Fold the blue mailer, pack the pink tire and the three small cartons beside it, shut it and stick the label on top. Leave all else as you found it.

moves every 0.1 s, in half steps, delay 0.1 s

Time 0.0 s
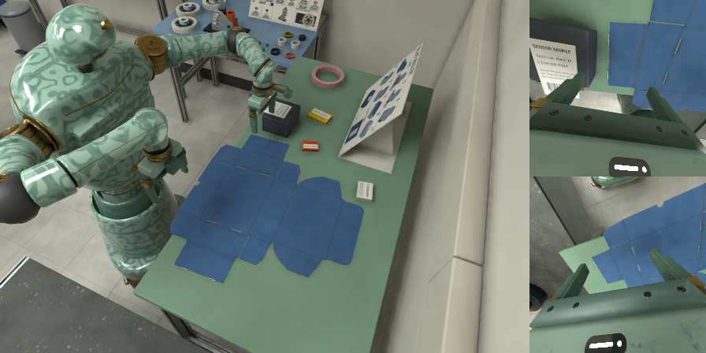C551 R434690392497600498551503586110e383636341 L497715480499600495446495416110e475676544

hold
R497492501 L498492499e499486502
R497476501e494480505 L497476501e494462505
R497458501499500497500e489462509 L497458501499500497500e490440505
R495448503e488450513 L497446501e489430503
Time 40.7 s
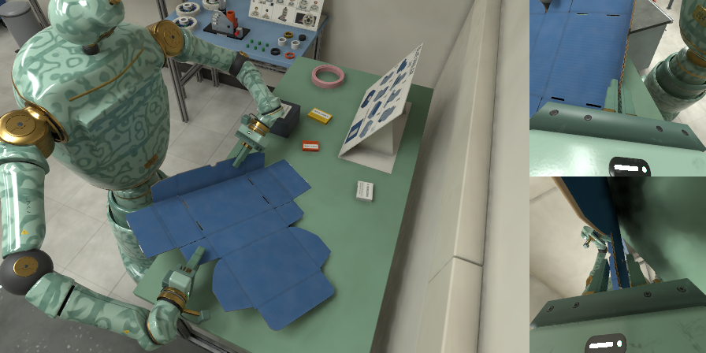C551 R457718350536515592478597493016e379671321 L476723433439555442445524580003e476693533

R500500500
hold
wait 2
R500498500496498499500
R500496500491498495500
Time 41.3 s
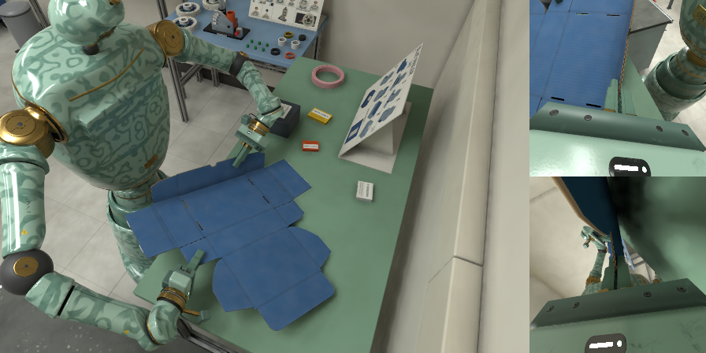C551 R457719350536515592478597492002e379671321 L476723433440555442445524580003e476693533

R499492502485496489500e498480493
R499492502481494486500 L498498499
R500494500479494485500 L498500499500500500500
R498496499478494483500 L497500501
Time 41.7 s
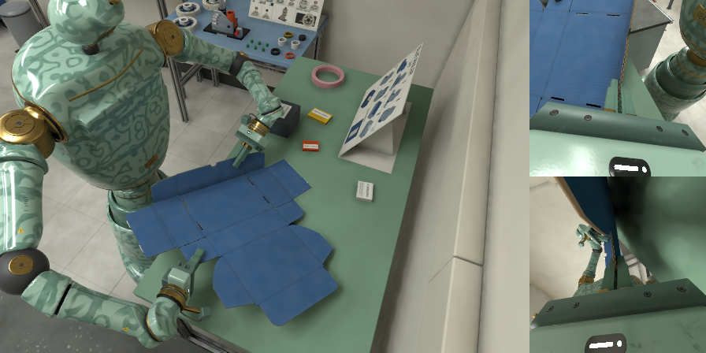C551 R457717350534522592484597483002e378668320 L476724433440555442445524580003e476693533

R497498501478492483500 L496500501501500498500
R497500501479492481500 L496502501501500498500
R496504501479494481500 L497504501501500496500
R494508498479494481500 L498504499501500496500
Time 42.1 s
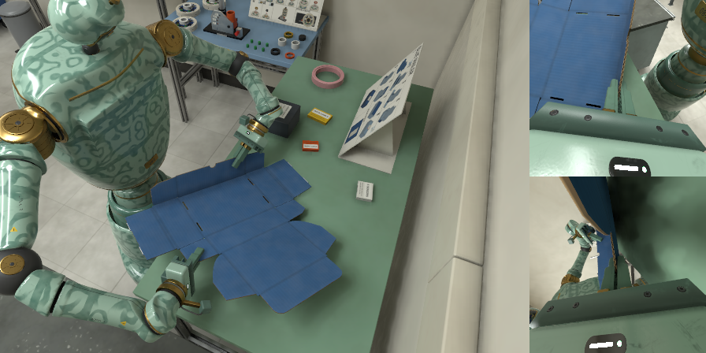C551 R457716351533530589497595469002e376666319 L475724433441557442446525580003e476693533

R494512498479494479500 L496504499501500496500
R492514498479494479500 L496504499503500497500
R492514500479494479500 L496506501503500497500
R492516500479494479500 L497506501503500497500
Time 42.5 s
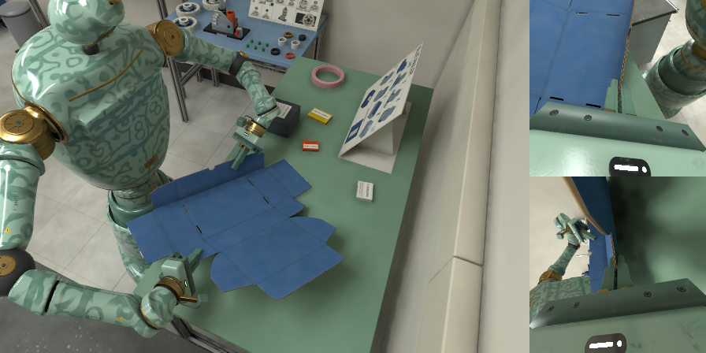C551 R456718351535536586511590458002e373665319 L475726432443560444447525581003e476693533

R492516500479494479500 L497506501504500495500
R492518498479496479500 L496506501504500495500
R492518500479496479500 L496506499504500495500
R491518501480496477500 L496506499504500495500
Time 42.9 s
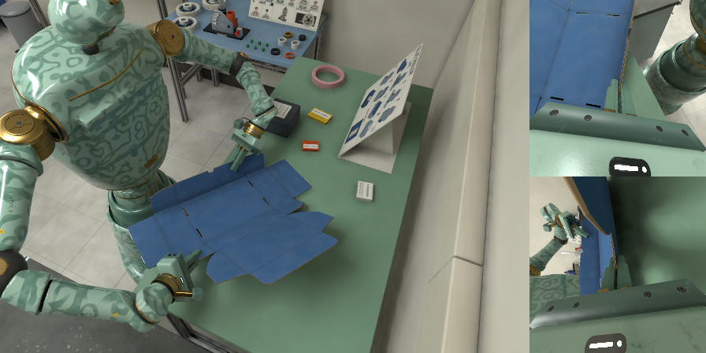C551 R455720352538541583526581447002e369666318 L474727432446564445448526581003e476693532

R491518501480496477500 L496506499504500495500
R491520501479496479500 L496506499504498495500
R493518502479498479500 L496506499504498495500
R491516503479498479500 L498506499504500495500
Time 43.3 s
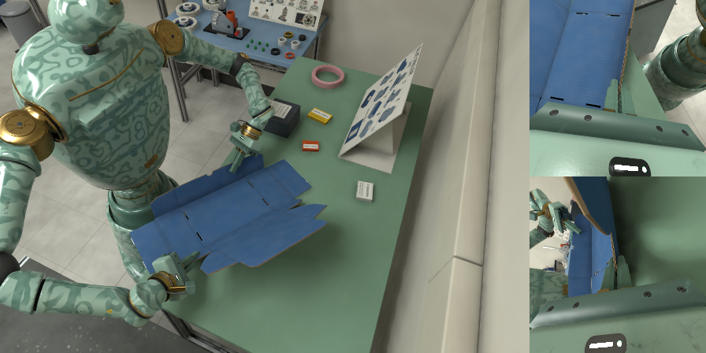C551 R453724353543545578539568439002e365667318 L473729432449569448449525582003e476693531

R491514503479498479500 L498504499501500496500
R491514503479498481500 L498504499501500496500
R492512504479498481500e482494498 L496504501501498496500
R492512504479500481500 L496504501503498497500
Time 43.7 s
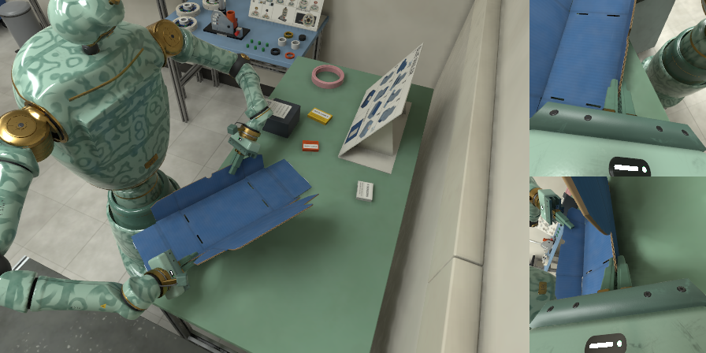C551 R451726354549548572549553431002e360667318 L473730431452572449450525583003e477693530

R494508505478500483500 L498502499
R494504506478500483500 L500500500500500500500
R494502506478500485500
R494498506476500484500 L500498500
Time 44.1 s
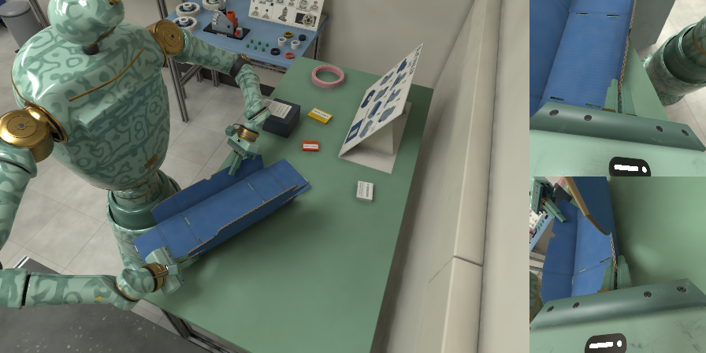C551 R450728356556551565555536424002e356667318 L473731431454574451451525583003e477694530

R494498505476500484500
R494498505478498485500
R494500505478498485500
R494500505478500485500
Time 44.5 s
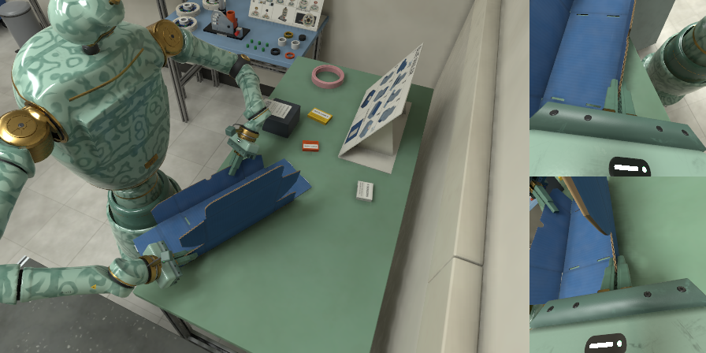C551 R448728358562555557558517420002e353665318 L473731431454573451451525583003e477694530

R494500506478500485500 L499498502
R496500507478500485500 L499498504498498499500
R497500510478500485500e535448490 L499498504497498497500
R496500511481500486500e565422487 L498500506495500496500
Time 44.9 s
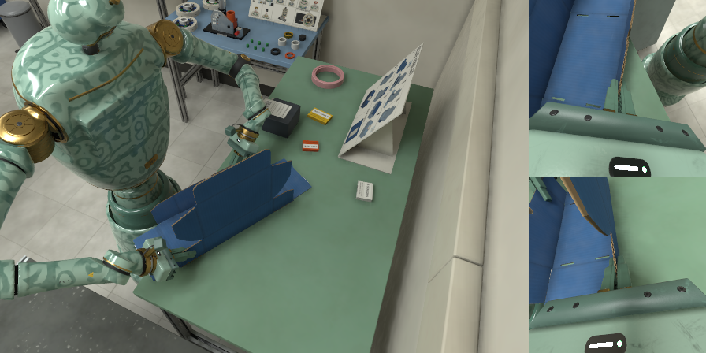C551 R447727360568556548559498419002e352662317 L472731431454573450451526583003e476694530

R494500506481500488500e565430493 L499502504491500495500
R492502506479498487500e539462497 L497502503488500492500
R492502506477500487500e515494500 L494500505488498490500
R492504506477500487500e506506500 L494502505488498490500
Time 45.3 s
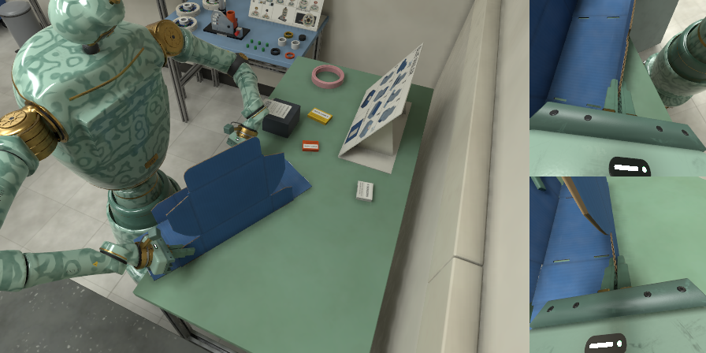C551 R446727362574555540557480421002e363649316 L472731432457572446452532581003e474694533

R494504505477500487500e504508501 L496502505487498489500
R494504505475500486500e504510501 L498502506487498489500
R494502506478500485500e497518501 L498500506489498488500
R492504506477500487500e494526500 L498502506490498491500
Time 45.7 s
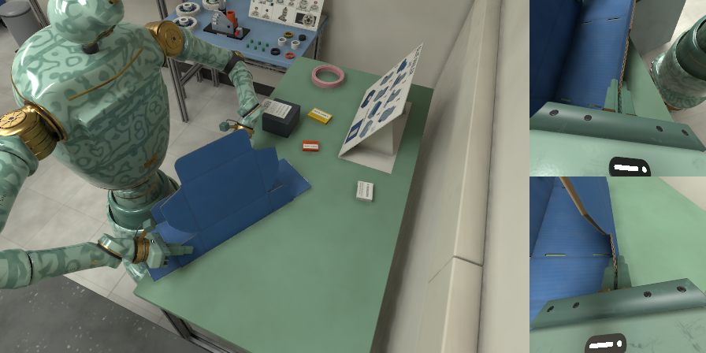C551 R444728364579552531554462425002e363651316 L471732432462569439454543578003e470695538

R494504505477500487500e491528501 L499502504490498493500
R496506505478500485500e491532503 L499502504492498493500
R496502505481500486500e492528504
R495504503486500491500e493522502 L497500501
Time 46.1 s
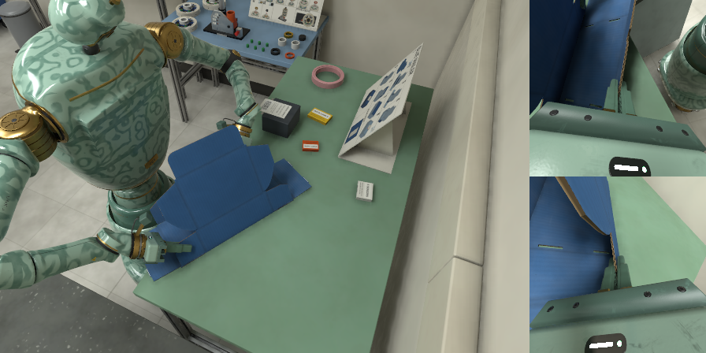C551 R443729366585548523549445433002e362657316 L471732433465567434457551574003e467695541

R497502501491500495500
hold
hold
L500498500498500499500
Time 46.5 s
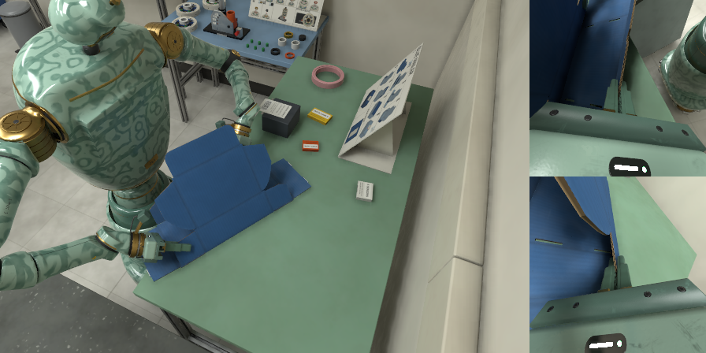C551 R442730366587545520547438437002e361660316 L471732433466566434457552574003e467696541

hold
hold
L499498502
hold
hold
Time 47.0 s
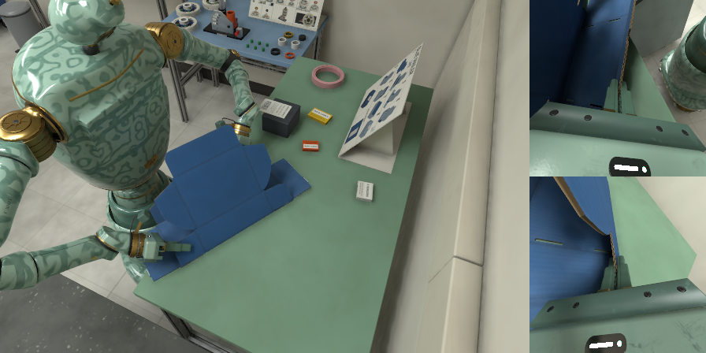C551 R442730366587545520547439437002e361660316 L471732433466566433457552574003e466696541

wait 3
R497500501493500496500
R496502501490500493500e494518505
R495504503488500492500e490522505 L500500500500498500500
R497502503488500492500e492520504
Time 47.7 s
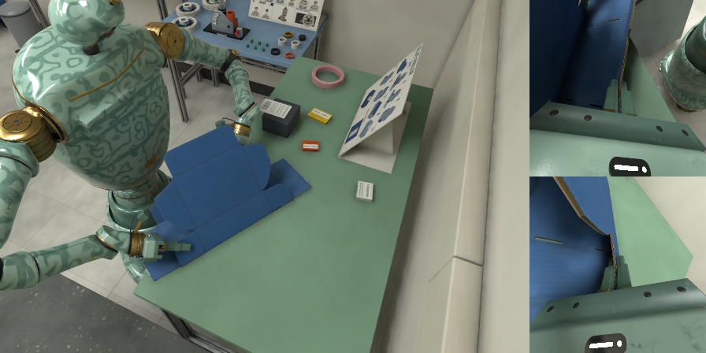C551 R442730367588544518545435439002e360662317 L471732433466566433457552574003e466696542

R497502503490500493500e494516505
Re495512503
R499500502497500497500
R500500500498500499500
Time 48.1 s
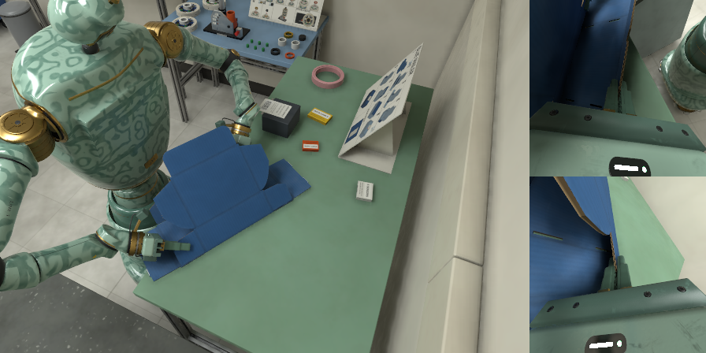C551 R441731367590541516542430443002e359665317 L471732433466566433457552574003e466695541

R500498500504500501500 L502498501
R501496498509500505500e485496500
R501494496515500511500e477494501 L502498501504498501500
R502494494519500514500e475490500 L502496501505498504500
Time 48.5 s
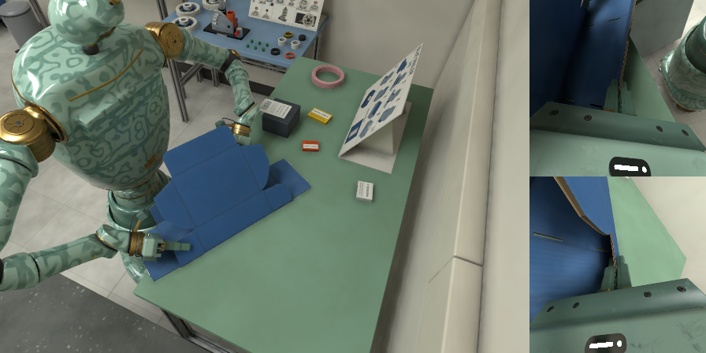C551 R442731367589542517543432441002e358665317 L471732433466566433457552574003e466695542

R504492493521500515500e477490499 L503496499509498505500
R505492491522500515500e482490498 L504496499510498507500
R503494490522500515500 L505496497512500508500
R503494490522500515500 L505496497513500511500
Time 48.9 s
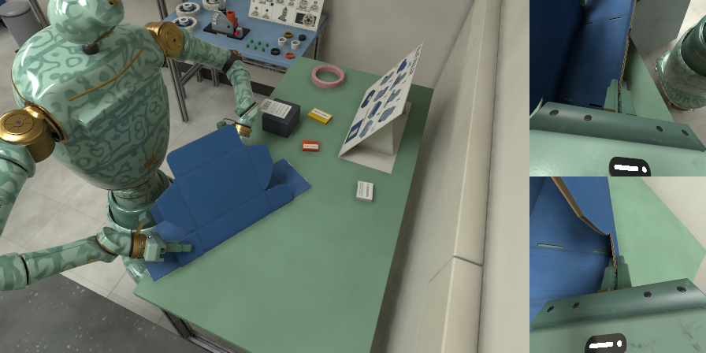C551 R443729365584549525551448432002e353663317 L471732433464569437455547576003e469695539

R503494490523502513500 L505494497515498511500
R503492490523502513500 L503494497515498511500
R503494490521500515500 L504496495515498511500
R505494491521500515500 L504498495515498511500
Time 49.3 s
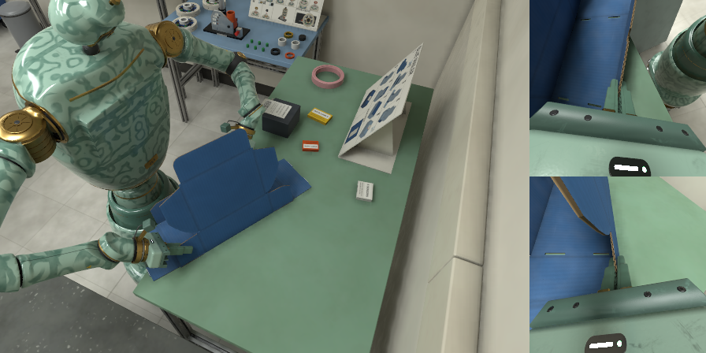C551 R444728363578553533555466424002e353659317 L472731432459572444452535580003e473694534

R505496491522502515500 L503498497515500511500
R505496491522502515500 L503498497514500509500
R505498491522500515500 L503498497512500508500
R505500491522500515500 L503498499510500507500
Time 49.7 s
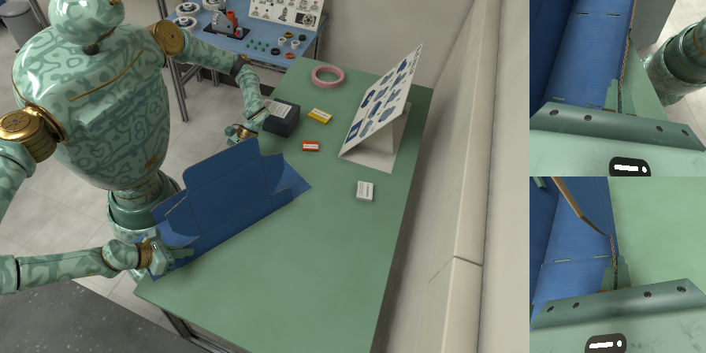C551 R446727361571556542558486420002e355656316 L472731431454574451450524583003e477694529

R505498491521500515500 L503500499507498504500
R505498491521502513500 L500500500505498504500
R502498492517502512500
R501498496512502508500
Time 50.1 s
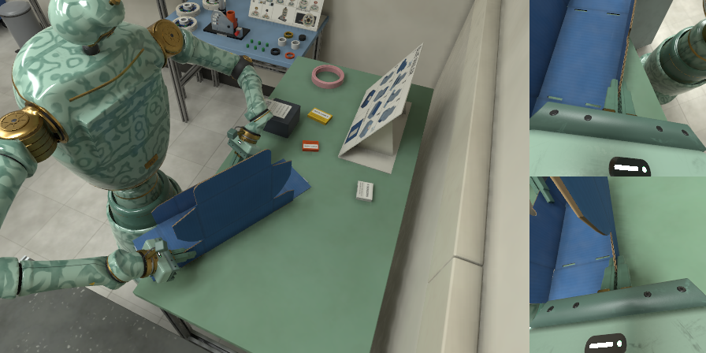C551 R447727359565556552559506419002e358655316 L473731430451575455449517584003e479693527

R498498499505508504500
R496500505501514503500
R496498507497522501500
R495498509497530501500
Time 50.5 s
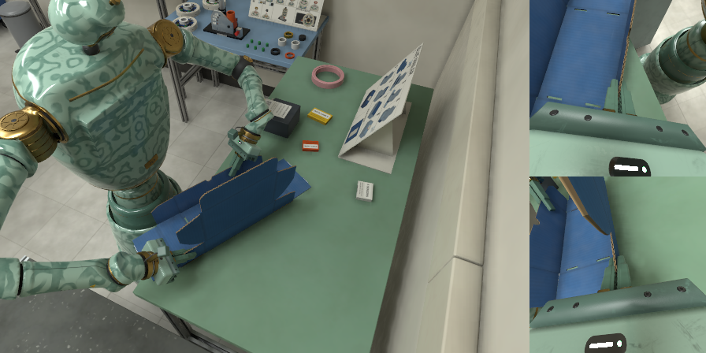C551 R448727358565556551554514417002e358654316 L473731430451575456449517585003e479693526

R495498509497532501500
R495498509499532502500
R497498510499532502500
R498498512499532502500
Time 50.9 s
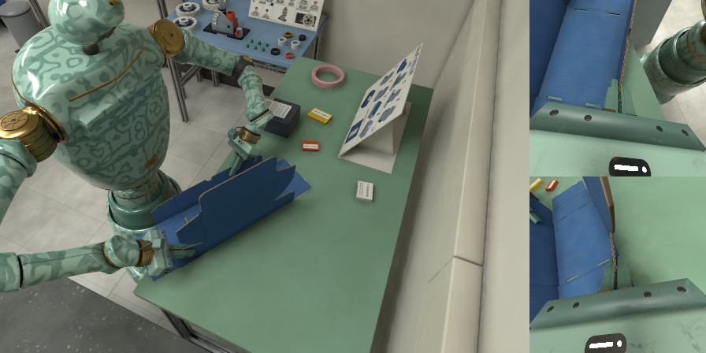C551 R446727360574558534533513407002e357654316 L473731430451575456449517585003e479693526

R498498512499532504500e505526504
R499498510499532504500e510530503
R499500510499532502500e520526504
R500500508497532501500e530526503
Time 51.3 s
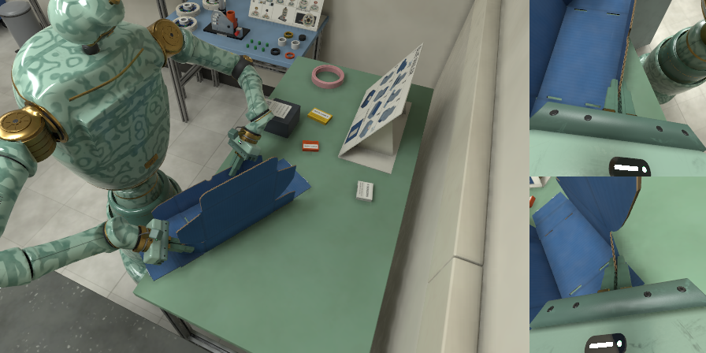C551 R446727363579560515509512401002e359659316 L473731430450575456449516585003e479693526

R501500509497532503500
R501500509499532504500 L500500500
R503500509499532504500
R503500509499532504500
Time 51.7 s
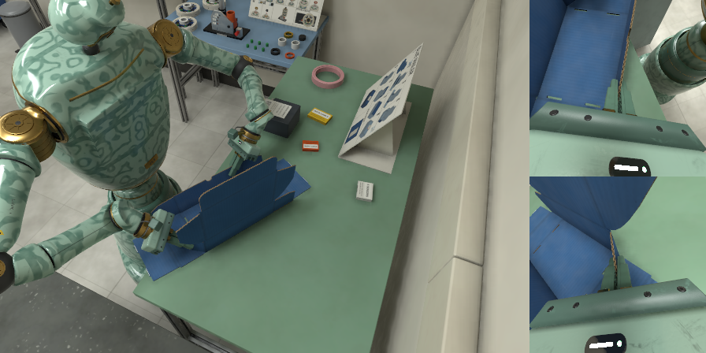C551 R446727365579561495485511402002e366665318 L473731430451575456449517584003e479693526

R503500509497532503500
R503500509497532503500
R503500509499532504500
R504500508499530502500
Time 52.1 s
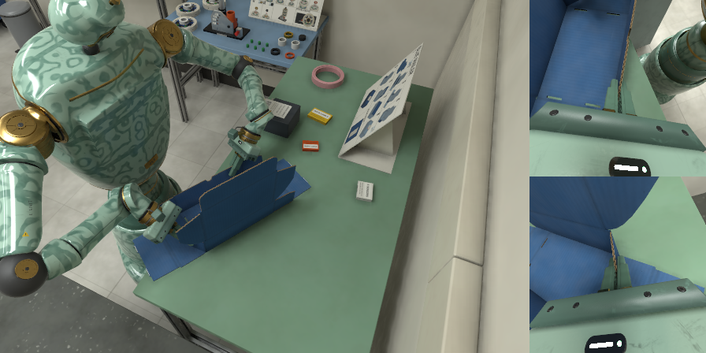C551 R446726368574563475462508408002e376675322 L473731430451575456449516584003e479693526

R504500508499524502500
R505500506499518502500
R503500503499510502500
hold
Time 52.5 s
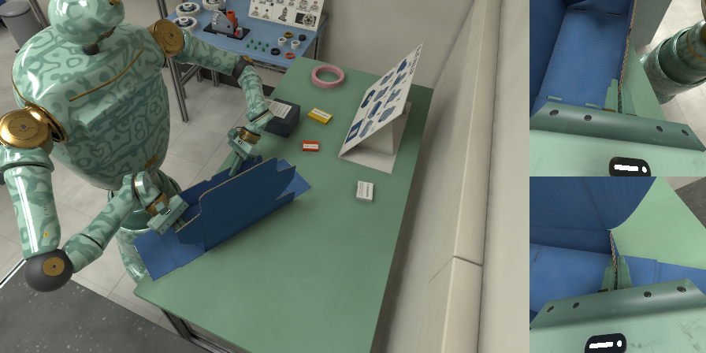C551 R447726370567564461445507417002e383683327 L473731430451575456449517585003e479693526

R500500500500500500500
hold
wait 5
R502500507499498502540
R506500514499496504540
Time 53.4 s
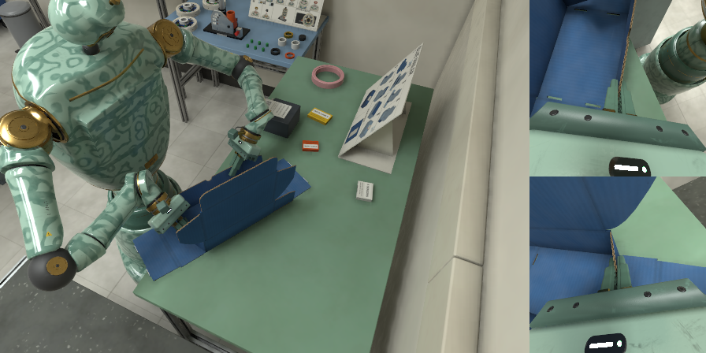C551 R447726370566564460444507417002e383684328 L473731430451575456449517585003e479693526

R511502526500494506540
R513502533500492506518
R510500535501490509500
R509498532503490509500e528494511
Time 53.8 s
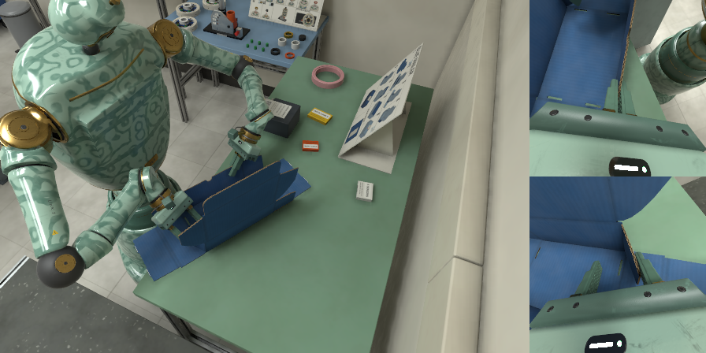C551 R449727375565566463447504415060e387685330 L473731430451575456449517584003e479693526

R508498528503490509500 L500500500500500500500
R505500523505492510500
R508500521505492510500
R512502523507490511500
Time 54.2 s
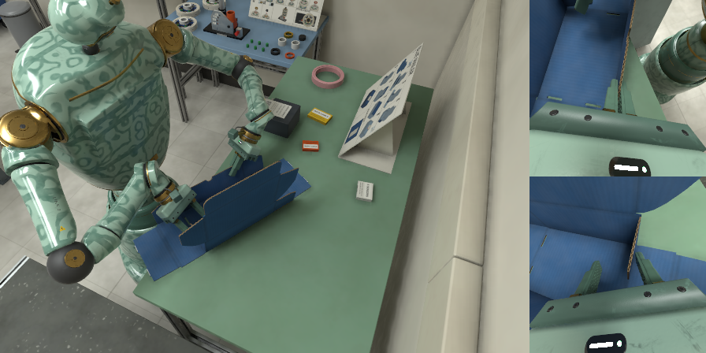C551 R451727380562572469453503412060e392684332 L473731430451575456449516584003e479693526

R517502520505490510500
R522500515505490510500
R527500515505492510500
R530502511506492508500
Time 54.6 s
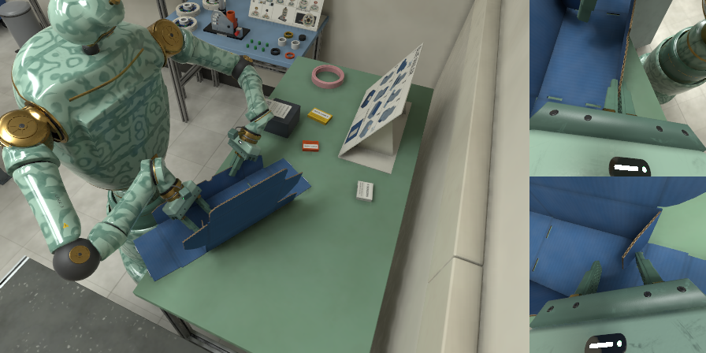C551 R455727384559577476459503409060e396682333 L473731430451575455449517584003e479693526

R527500508505492506500
R519498506
R510498503501498503500
hold
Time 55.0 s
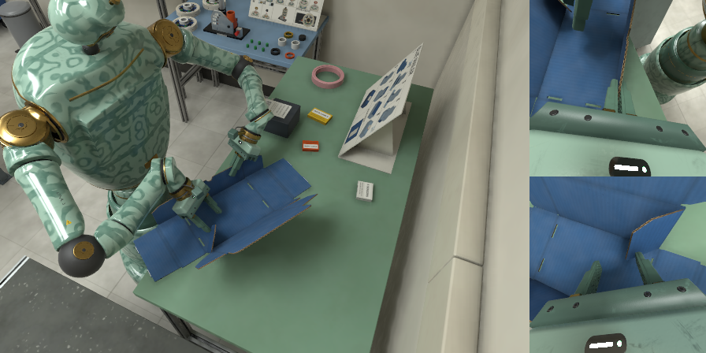C551 R461727386556581481463504407060e400680334 L473731430451575455449517584003e479693526

hold
hold
R490494505500502500500
R477486512501504503500 L498498499500500500500
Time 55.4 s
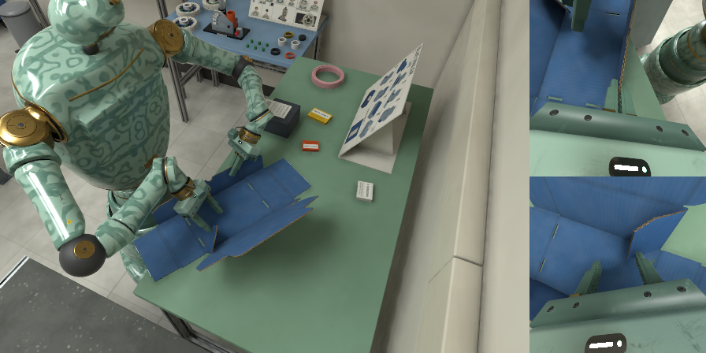C551 R461727386555581481463503407060e400679334 L473731430451575455449517584003e479693526

R464476514505508506500 L501498496500498500500
R460470513506512508500 L502498494
R467470506510514507500 L503498490502496501500
R475472499515514507500 L503498490502494501500
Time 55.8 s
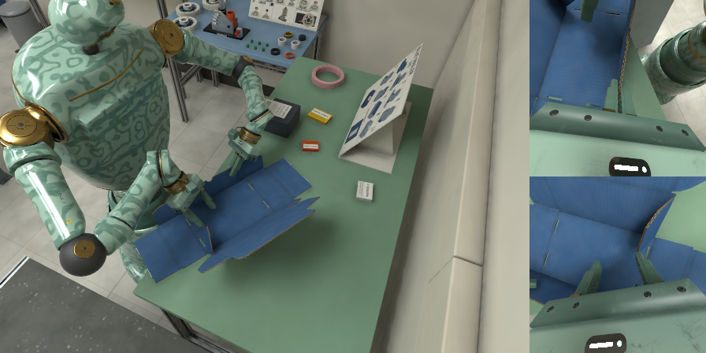C551 R455723388552583480458505409060e401678334 L473731430451575455448516584003e479693526

R480474490515516507500 L504498489502494501500
R483476486515516507500 L504498489502494501500
R486476485517514505500 L506498487502492501500
R487476481517514505500 L506500487502492501500
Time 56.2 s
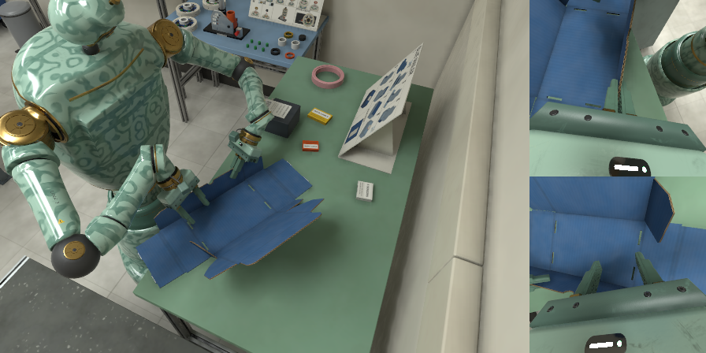C551 R451717386546587484448512416060e399674331 L474731427452575454445515582003e480693524

R488474479517514505500 L504500487502492501500
R488474479517512507500 L502500486503492503500
R490476478517512507500 L503500484503490503500
R488480477517512507500 L505498483501490503500
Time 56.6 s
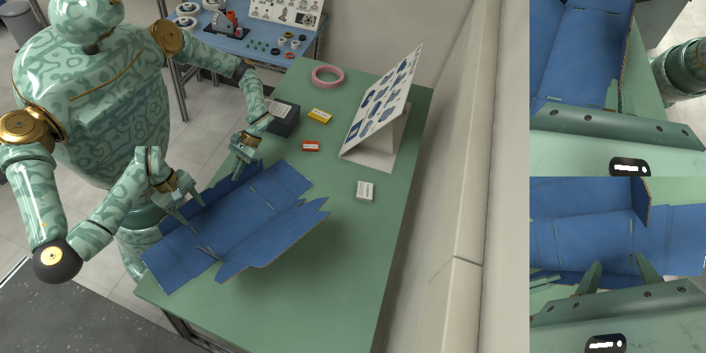C551 R448712382541591491439520423060e392670326 L475731425454575452440513579003e480694522

R482484478515508507500 L507498483501492503500
R472488476517504505500 L505496485501492503500
R459498477517496505500 L505498485501492503500
R448506479519490506500 L504498487502492501500
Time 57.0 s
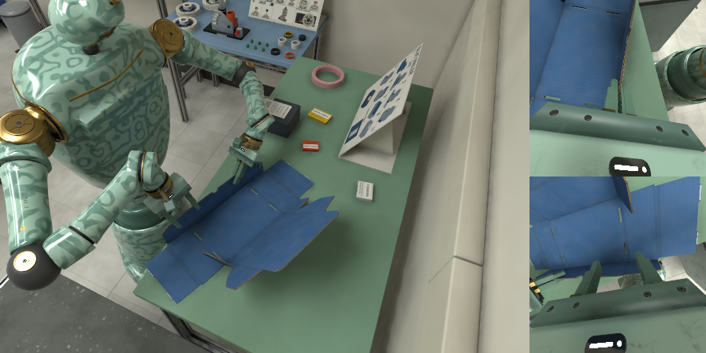C551 R445709376536593500434526430060e383667321 L476731421456575451434511575003e481694519

R443508480517488505500 L504500487501492503500
R446510479517490505500 L504500489501492503500
R460524479515490505500 L504500489500494500500
R479542479512492502500 L503498490500494500500
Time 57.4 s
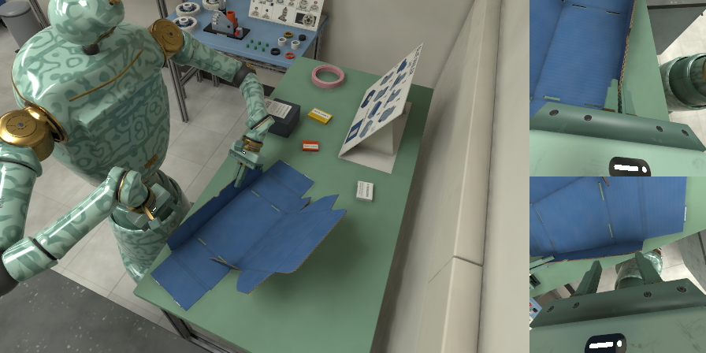C551 R434711371532594514438532429060e364666318 L477731419458575449430509571003e481695517

R498556480508494500500 L503500490
R510562482504494499500 L502500492501496503500
R511556487504496499500 L502500494
R505540491
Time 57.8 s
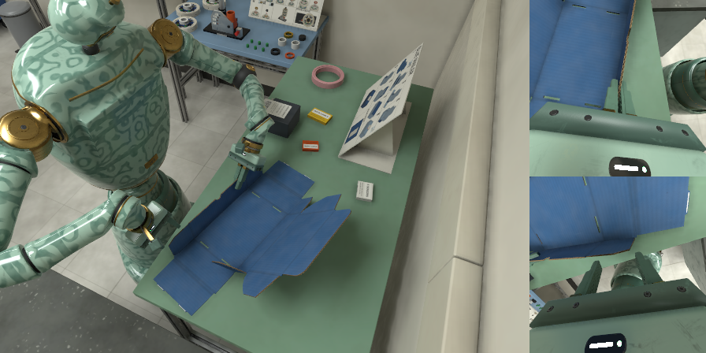C551 R432722367530593523441537428060e357669319 L478731417460575448427508568003e482695516

R501520496 L500498500
hold
hold
hold
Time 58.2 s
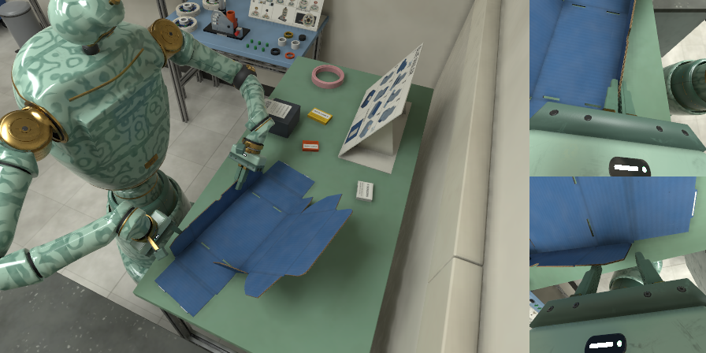C551 R433727366530592524442538428060e356672319 L478731416460575448427508568003e482695515

hold
R501500503500500500460
R506500502500502500460
R512498495500502500460
R516496488500502500473
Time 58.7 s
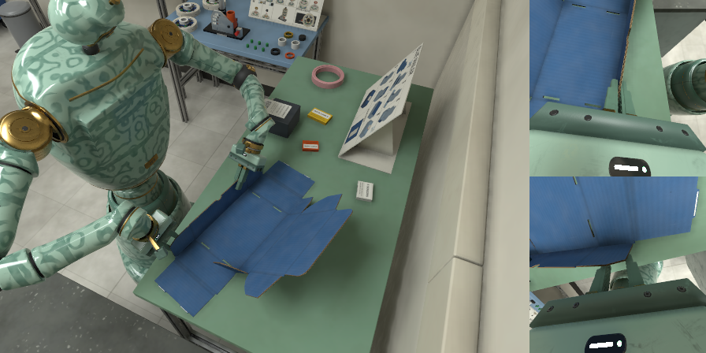C551 R434728366530592524441538428018e357672319 L478731416460575448427508568003e482695515

R524494482
R531494480
R537494482
R538492487 L499500502500502500500
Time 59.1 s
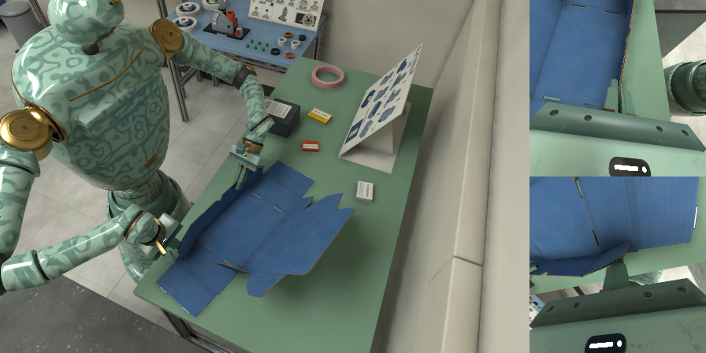C551 R440727362530592524441538429000e360672319 L478731416460575447426508567003e482695516

R542492494
R544494499 L497500501
R544494507
R540492513
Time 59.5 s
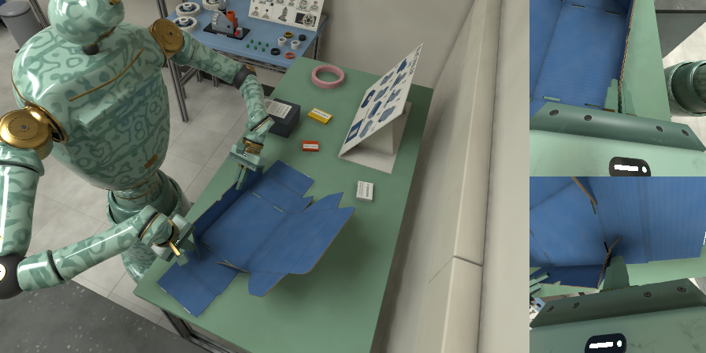C551 R449726361530592524441537429000e367673320 L478731416461575447426508567003e481695516

R538494518
R535498521
R531498529
R525498533
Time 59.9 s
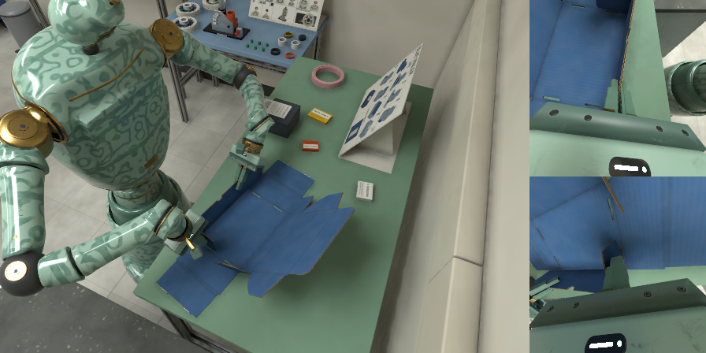C551 R456725365530592524441537429000e376675322 L478731416461575447426508567003e482695516

R520498536
R514498536
R507500531
R504502522
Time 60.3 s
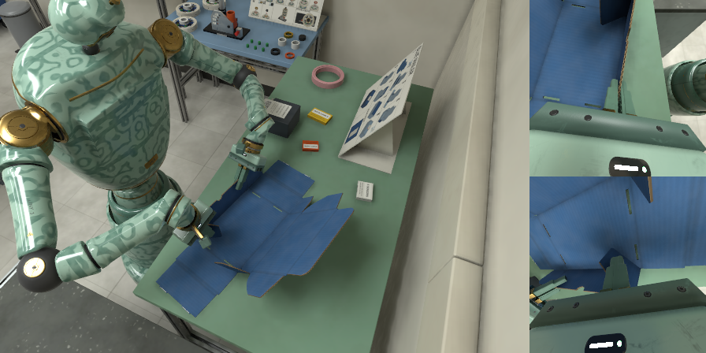C551 R460725372530592523441537429000e383676325 L478731416460575448427508567003e482695516

R500500513
hold
hold
hold
